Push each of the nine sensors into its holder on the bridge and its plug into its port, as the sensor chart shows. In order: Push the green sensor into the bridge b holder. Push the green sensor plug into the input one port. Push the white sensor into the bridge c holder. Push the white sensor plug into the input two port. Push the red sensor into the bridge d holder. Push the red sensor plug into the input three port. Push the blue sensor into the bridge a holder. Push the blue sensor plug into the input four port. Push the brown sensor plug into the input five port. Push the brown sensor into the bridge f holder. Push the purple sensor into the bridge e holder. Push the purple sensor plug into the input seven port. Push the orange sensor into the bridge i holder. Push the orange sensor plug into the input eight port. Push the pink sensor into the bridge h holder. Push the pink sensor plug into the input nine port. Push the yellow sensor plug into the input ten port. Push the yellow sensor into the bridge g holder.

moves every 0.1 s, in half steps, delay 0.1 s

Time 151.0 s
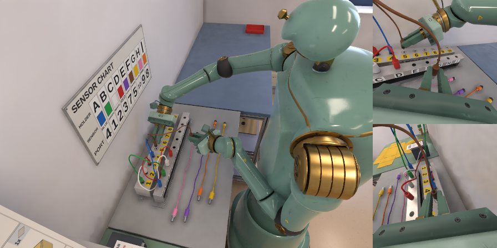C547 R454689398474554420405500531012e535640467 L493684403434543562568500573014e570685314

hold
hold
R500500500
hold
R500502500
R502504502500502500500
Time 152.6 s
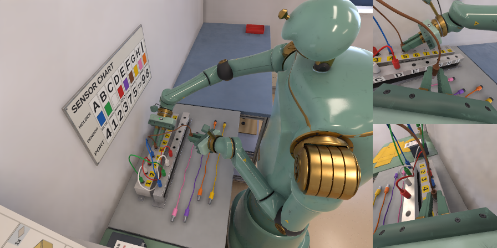C547 R454693398473553420405500532012e535643466 L493684403434543562568500573014e570685314

R500514500
R500516498
R500518498
R500516498502500500500
R500518498
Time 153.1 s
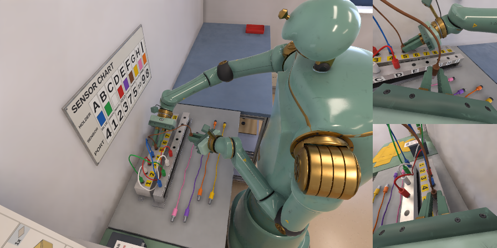C547 R454694398473553419405500532012e535644465 L493684403434543562569500573014e570685314

R500522498
R498502500500500500500
R498502498502500498500
hold
hold
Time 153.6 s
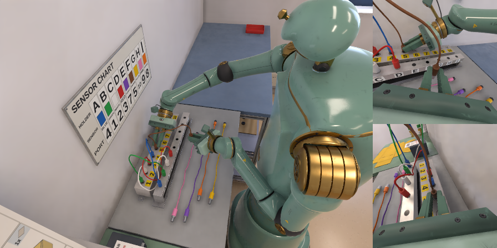C547 R454694398473553419405500532012e535644465 L493685403434543562568500573014e570685314

hold
hold
R500498498502500500500
R500496498
R500496498502500500500
hold
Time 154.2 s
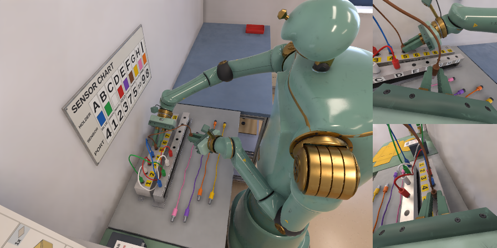C547 R454694398473554420405500532012e535644465 L493685403434543562568500573014e570685315

hold
hold
R500496498498500500515
R500496498498500500512
hold
hold
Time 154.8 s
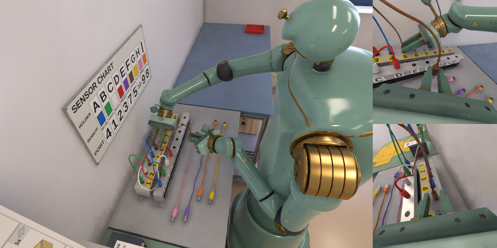C547 R454693398473553420405500532024e535643465 L493684403434543562568500573014e570685315

R502500502
R502494504
R503490508502500500500
R505486511
R506484513504500498500
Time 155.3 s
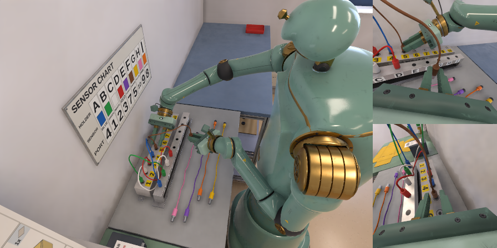C547 R455692399473554420405500532024e536642467 L493685403434543562569500573014e570685314

R506484515506500499500
R506484517508500497500
R508484521513500495500
R509482527517498494500
R512482532521498494500
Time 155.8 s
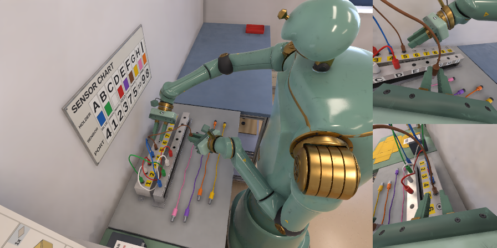C547 R456688405475563426405500532024e536636472 L493684403434543562569500573014e570685314

R518484536525498493500
R522482547527498491500e501442528
R527480558529498489500
R532482566529498489500
R535484573531498490500
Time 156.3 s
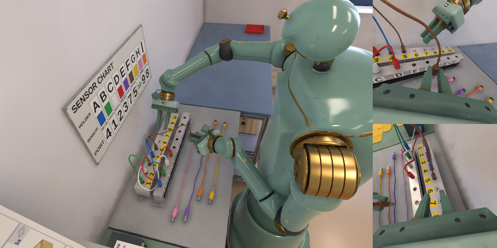C547 R462683418481580444405499530024e537622480 L493685403434543562569500573014e570685314

R537482577531498490500 L498500502
R537480575533498490500 L493498505500498500500
R540484571533498490500 L493498507
R544488566534498488497e516454518 L493500507500498500500
R547494558532498488500 L491500507500498500500
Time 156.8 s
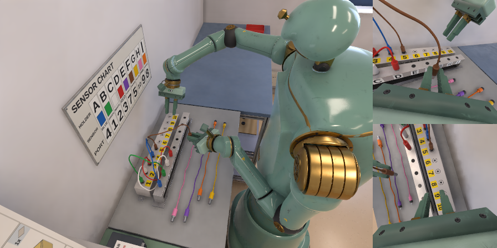C547 R472679438489594469404498529021e542611487 L492685405434543561568500574014e569685316

R548496550534498488500 L489498507500498500500
R555502541534498488500 L489498507500498500500e489498509
R566508536533498490500 L487500506500496500500e483500504
R573514531533498490500 L487500508
R575516525534498488500 L487498508500498500500e477500503
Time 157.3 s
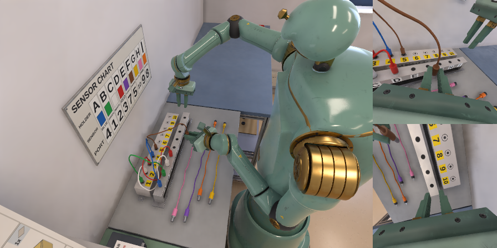C547 R488681449497600499404497527021e546603490 L488685407432543560566500575014e566684319

R574518521532498488500 L485498506500496500500
R572518517532498488500 L485500506
R569518512531498490500 L485502506500496500500e485500506
R561518509531498490500 L485500504
R552518504529498489500 L486502502500498500500
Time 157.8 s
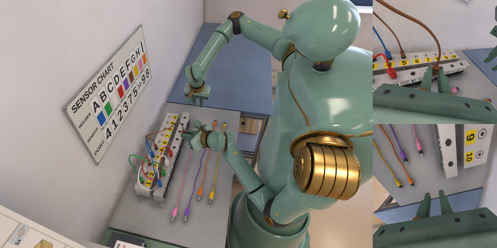C547 R506686454505596527403498526021e545600489 L484685408430543557564500577014e561684321

R544516499528498489500 L485500504500498500500
R538516499525498491500 L485502504500496500500
R534518498525498491500 L485502504
R531520498521500492500e467520470 L486502502
R527520495519500494500 L486502502e484498498
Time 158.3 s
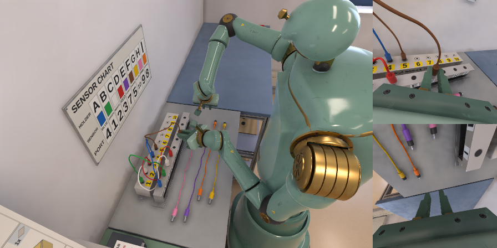C547 R516690455512587548403499524021e536601481 L480686409429543556562500579014e559684323

R525518497515500494500e480524481 L487504505
R520514498511500495500 L488502503
R518516498506500497500e495524493 L490504501
R515512496506498499500 L492502501
R510508497e498516498
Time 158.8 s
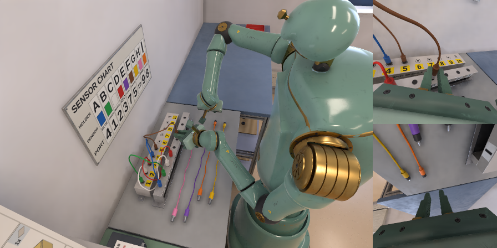C547 R521695454514581556403500524021e533606478 L477687410429543556562500578014e556683323

L500502500
hold
L500498500
hold
hold
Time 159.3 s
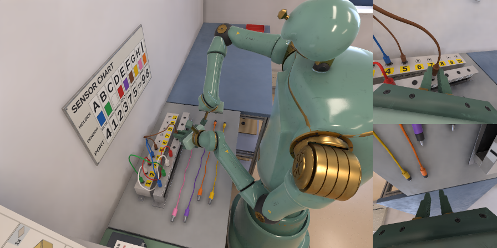C547 R521695454514581557403500524021e533607478 L477687410429543556562500578014e556683323

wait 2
L500500500
L502504500502498502500
L502508500
L502510500
L500510500
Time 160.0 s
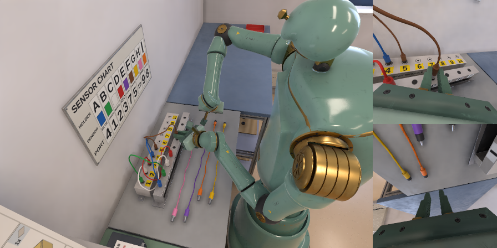C547 R521695454514581557403500524021e533607478 L477688410428542556561500579014e557684323

L500508500
L500508500
L500512500
L500516500
L500514500
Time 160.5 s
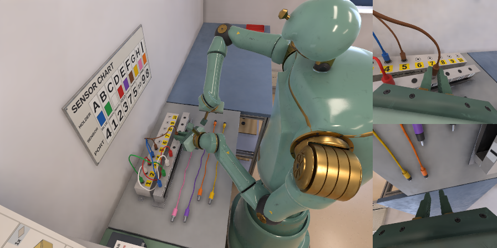C547 R521695454514581557403500524021e533607478 L477690410428541556561500579014e557684322

L500512500
L500512500
L498514500
L498516500
L498518500
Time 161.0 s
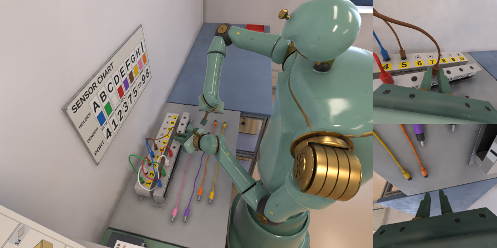C547 R521695454514581557403500524021e533607478 L477692410428541556561500579014e557684322

L500518500
L500518500
L498522500
L498500500500500500500
L498502500498500498500
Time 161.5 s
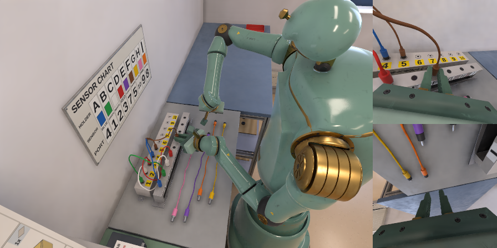C547 R522695454514581557403500524021e533607478 L477693410427539556561500579014e558684321

hold
hold
hold
hold
L500498500496500498500
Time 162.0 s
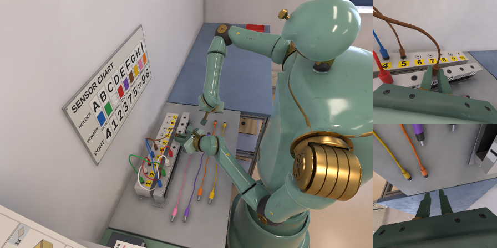C547 R521695454514581557403500524021e533607478 L477693410428541556561499579014e557684322

L500496500
hold
hold
hold
L500496500502500500515
L500496500502500500512
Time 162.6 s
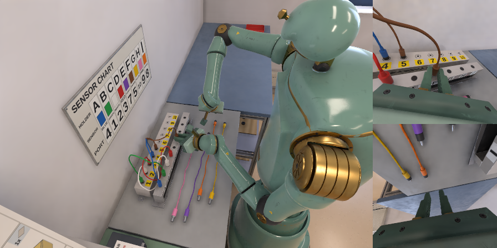C547 R521695454514581557403500524021e533607478 L477693410429543556561500579014e557684322

hold
hold
L502498498
L506492497
L511488495
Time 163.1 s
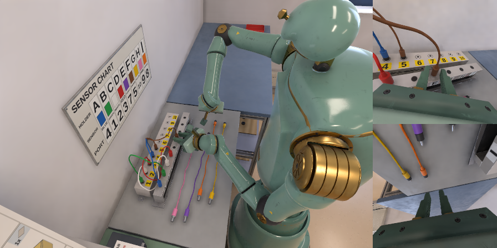C547 R521695454514581557403500524021e533607478 L477691410429542556561499579026e557684322

L513488494498500500500
L513488494
L513486492496502500500
L513486490494504499500
L514488488490506497500
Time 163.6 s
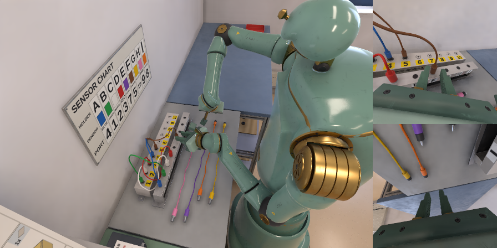C547 R521695454514581557403500524021e533607478 L481688408430544556563501578026e559684321

L514488488487508494500
L516490486483510494500
L516496482479512493500
L517498478477514493500
L515498474475514491500
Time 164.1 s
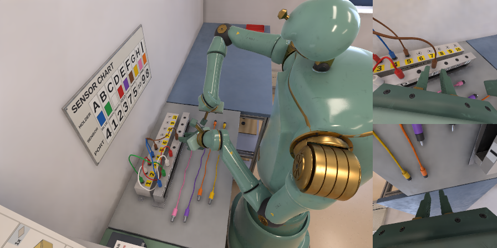C547 R521695454514581557403500524021e533607478 L485686404438557554570510570026e557684321

L516500466473514491500
L515502458471516490500
L514502451469516490500
L515502445469516490500
L515504441469518490500e495498505
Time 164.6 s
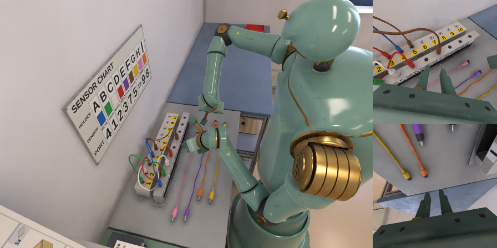C547 R521695454514581557403500524021e533607478 L489686392451575545581520555026e556684322

L513504439469518488500
L510504437467516488500e489496511
L506502450475512491500e474498495
L501500474486506496500e450498464
Le430492443
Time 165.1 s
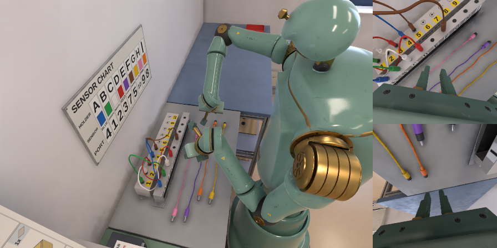C547 R521695454514581557403500524021e533607478 L491687380462587532589525539026e550683319

Le421484434
Le417474434
Le415466437
Le412456441
Le414448447
